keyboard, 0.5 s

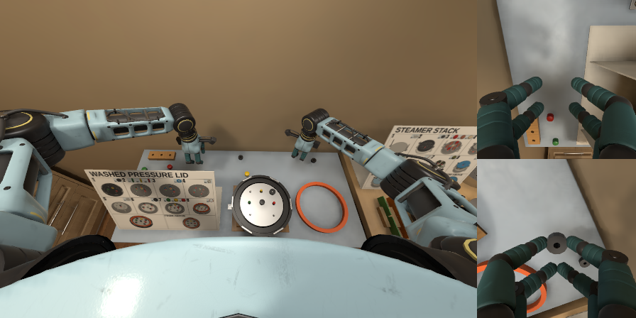R 284 637 384, 7 100 -3, 53 -2 85, 20, tips 18 -18 130, 19 19 131, -19 8 127, -19 -7 127. L -171 573 338, 0 100 0, -3 0 -100, 34, tips 18 25 131, 19 -25 131, -19 -25 131, -19 25 131. Base. Head 0 60. Camera 729, 0 87 49, 100 0 0

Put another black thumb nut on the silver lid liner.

R> a81 r14 s55 q41 x15 L> x1
